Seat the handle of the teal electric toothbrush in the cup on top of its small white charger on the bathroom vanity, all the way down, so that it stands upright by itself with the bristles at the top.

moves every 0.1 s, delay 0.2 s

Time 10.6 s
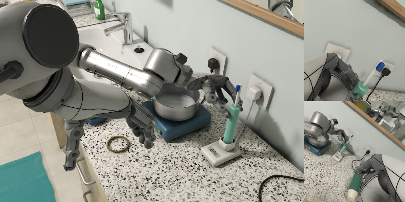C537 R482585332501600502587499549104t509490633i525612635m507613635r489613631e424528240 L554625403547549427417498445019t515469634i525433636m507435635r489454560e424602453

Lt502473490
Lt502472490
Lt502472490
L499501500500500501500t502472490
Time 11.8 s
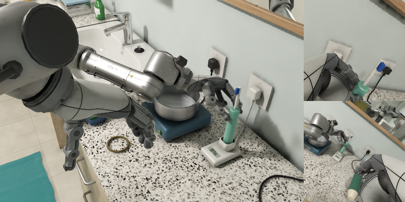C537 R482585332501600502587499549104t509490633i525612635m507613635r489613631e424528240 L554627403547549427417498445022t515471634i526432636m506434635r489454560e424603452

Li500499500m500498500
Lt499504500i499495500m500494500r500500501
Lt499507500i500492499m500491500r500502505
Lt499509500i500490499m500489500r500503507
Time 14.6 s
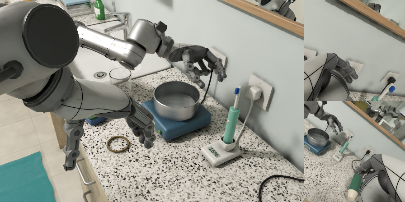C537 R482585332501600502587499549104t509490633i525612635m507613635r489613631e424528240 L542612422547549427417497445056t513486634i526413635m506413635r489457572e413594476

hold
hold
hold
hold
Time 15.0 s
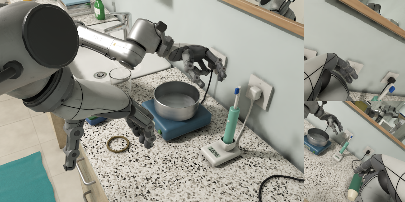C537 R482585332501600502587499549104t509490633i525612635m507613635r489613631e424528240 L542612422547549427417497445056t513486634i526413635m506413635r489457572e413594476

hold
hold
hold
hold
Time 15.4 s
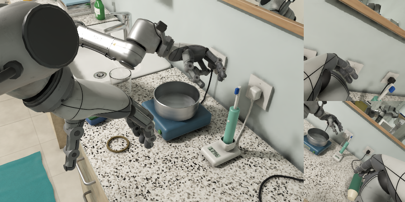C537 R482585332501600502587499549104t509490633i525612635m507613635r489613631e424528240 L542612422547549427417497445056t513486634i526413635m506413635r489457572e413594476

hold
hold
hold
hold
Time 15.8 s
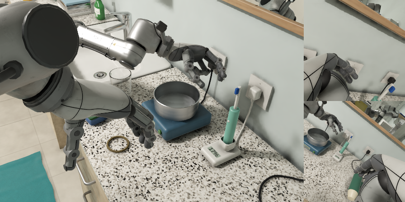C537 R482585332501600502587499549104t509490633i525612635m507613635r489613631e424528240 L542612422547549427417497445056t513486634i526413635m506413635r489457572e413594476

hold
hold
hold
hold
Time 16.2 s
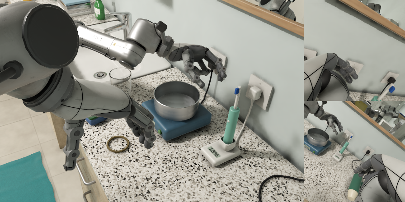C537 R482585332501600502587499549104t509490633i525612635m507613635r489613631e424528240 L542612422547549427417497445056t513486634i526413635m506413635r489457572e413594476

done
